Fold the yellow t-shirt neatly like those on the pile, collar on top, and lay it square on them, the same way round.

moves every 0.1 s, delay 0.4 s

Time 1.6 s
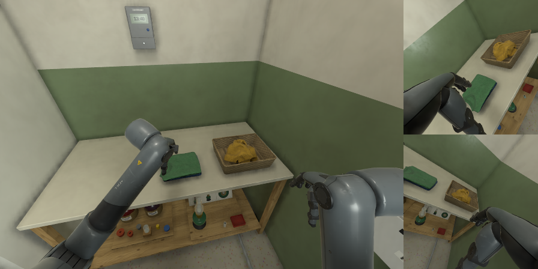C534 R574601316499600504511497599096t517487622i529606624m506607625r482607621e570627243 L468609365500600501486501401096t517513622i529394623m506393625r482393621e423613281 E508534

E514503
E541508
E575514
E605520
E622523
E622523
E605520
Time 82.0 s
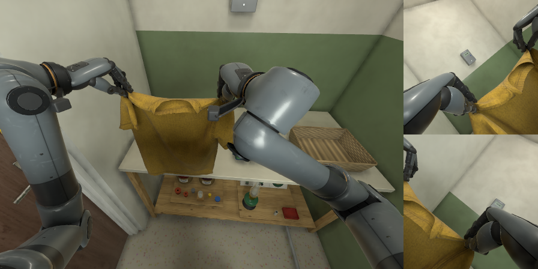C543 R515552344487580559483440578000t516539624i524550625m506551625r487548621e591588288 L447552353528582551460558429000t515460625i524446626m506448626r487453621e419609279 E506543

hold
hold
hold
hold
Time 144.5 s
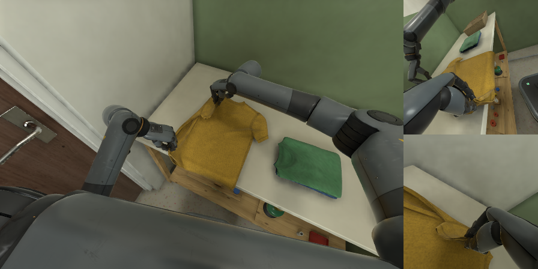C557 R520631380497600501426497567000t516538625i524551625m506551626r487547621e588568295 L469636323501600500402501478000t517457624i525440624m506445627r487449621e421616240 E511557

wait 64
R508500498500501500500 L506500497500501500500
R517501496 L512501494500502500500e505502498
R521501495500502500500 L514501492
R520501494 L514501492500501500500
R519502495500501500500 L513502493500502500500
R518503495500501500500 L513503494
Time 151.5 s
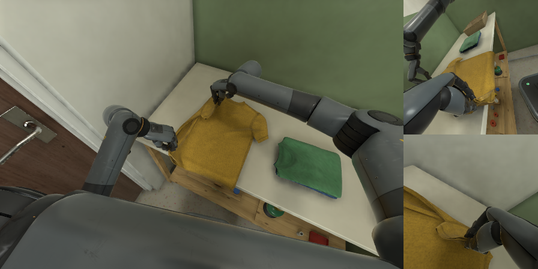C557 R521631380497600501426497568000t516538625i524551625m506551626r487547621e590568294 L470636322501600500402501479000t517457624i525440624m506445627r487449621e421616240 E511557

R517507494500502500500e512498493 L513506494500501500500
R517513493 L512510494500501499500
R517515494499502500500 L511513494
R516516494 L511514494500501500500
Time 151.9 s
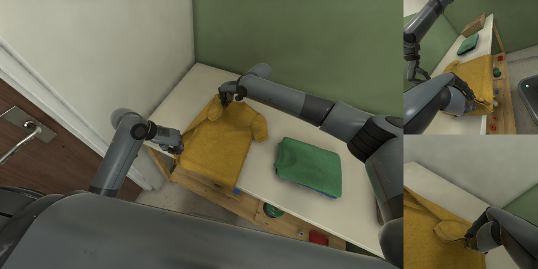C557 R528632378497600502428497569000t516538625i524551625m506551626r487547621e595568291 L475637319500600500402500481000t517457624i525440624m506445627r487449621e423616239 E511557

R516515495500501500500 L510514494
R516515494500501500500 L509512496
R511509496500501500500 L507507497
hold
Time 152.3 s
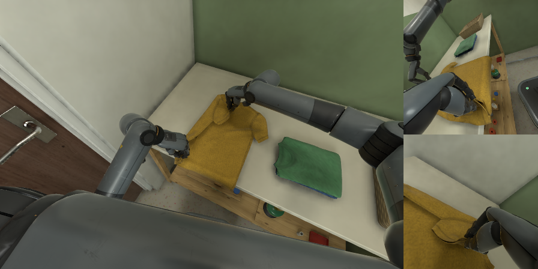C557 R537637375497600501430497571000t516538625i524551625m506551626r487547621e600569288 L481641317501600500402501483000t517456624i525440624m506445627r487449621e424616237 E511557

hold
hold
hold
hold
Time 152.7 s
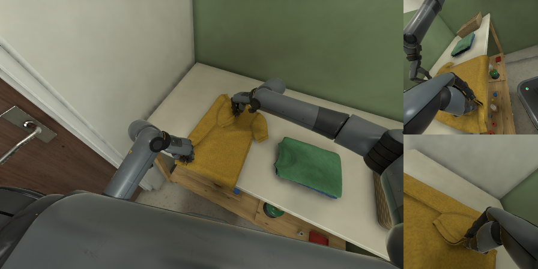C557 R543642373497600501431497572000t516538625i524551625m506551626r487547621e603571284 L485646315501600500401501483000t517456624i525440624m506445627r487449621e425616235 E511557

hold
hold
hold
hold
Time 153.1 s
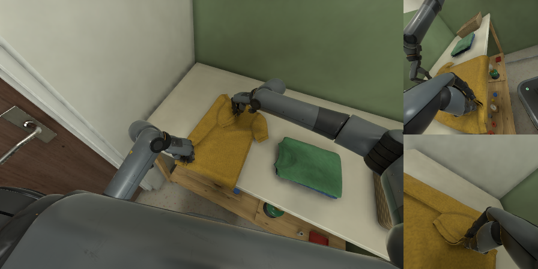C557 R543642373497600501431497572000t516538625i524551625m506551626r487547621e603571284 L486646315501600500401501483000t517456624i525440624m506445627r487449621e425616235 E511557

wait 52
R500504500 L503502499
R500507500 L505504497
R500506499 L504503498
hold
hold
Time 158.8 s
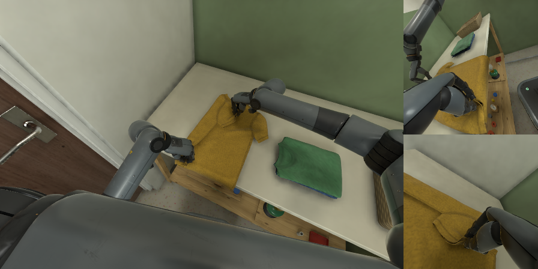C557 R543642373497600501431497572000t516538625i524551625m506551626r487547621e603571284 L486646315501600500401501483000t517456624i525440624m506445627r487449621e425616235 E511557

hold
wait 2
Rt505532486i498481492m500489494r500501500 Lt503472486i499512495
Rt503520491i499493497m500497496r499507500 Lt502484492i500507497m500506495r500495501
Rt501500498i501508501m500513501r499512501 Lt500506499i500497500m500493498r499490500
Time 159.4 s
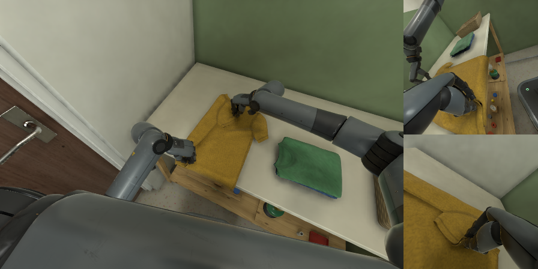C557 R543644373497600501431497572000t516538625i524551625m506551626r487547621e602572284 L487647314501600500401501483000t517456624i525440624m506445627r487449621e425616235 E511557

Rt501486499i502518500m500516499r498520500 Lt500518500i501491501m500489499r498482500
Rt501483500i502517500m500514499r499514500 Lt499522500i501490501m500484499r499485500
Ri501515499m500511498r499508499 Lm500489500r499491500
Rt500494500i501506499m500506499r500505499 Lt499508500i500497500r500496500
Rm500503500 Lt500501500
Rr500503500 Li500501500
